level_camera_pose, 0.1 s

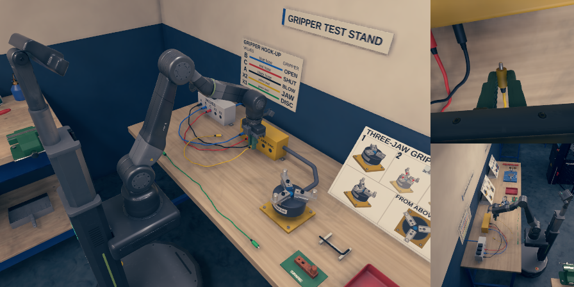R 152 821 1116, 0 100 -1, 54 0 -84, 13. Base. Camera 1764, -1 59 81, 100 2 0
R538705529500600499554500416013 B500500500

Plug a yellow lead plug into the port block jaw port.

R542709533500600500558500418000
